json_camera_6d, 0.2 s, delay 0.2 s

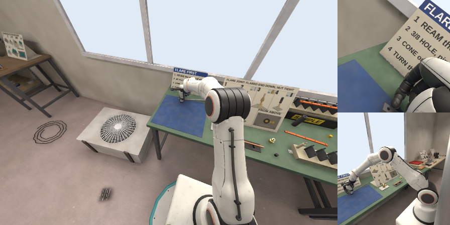R 107 -116 996, -5 63 77, 4 -77 63, 2, tips 25 48 154, 26 80 157, 9 63 94, -14 59 84, -31 58 76. Base. Head 20 48. Camera 668, 0 -67 -75
{"arm": {"position": [0.107, -0.116, 0.996], "rotation": [-0.998, -0.066, -0.016, 0.041, -0.773, 0.634], "gripper": 0.002, "thumb": [0.025, 0.048, 0.154], "index": [0.026, 0.080, 0.157], "middle": [0.009, 0.063, 0.094], "ring": [-0.014, 0.059, 0.084], "little": [-0.031, 0.058, 0.076]}, "base": [0.000, 0.000, 0.000], "head": [0.347, 0.839]}

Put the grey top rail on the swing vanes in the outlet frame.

{"arm": {"position": [0.070, -0.105, 0.986], "rotation": [-0.999, -0.034, -0.041, 0.000, -0.773, 0.635], "gripper": 0.000, "thumb": [0.025, 0.055, 0.152], "index": [0.027, 0.072, 0.153], "middle": [0.009, 0.064, 0.089], "ring": [-0.014, 0.061, 0.080], "little": [-0.031, 0.059, 0.072]}, "base": [0.000, 0.000, 0.000], "head": [0.344, 0.839]}
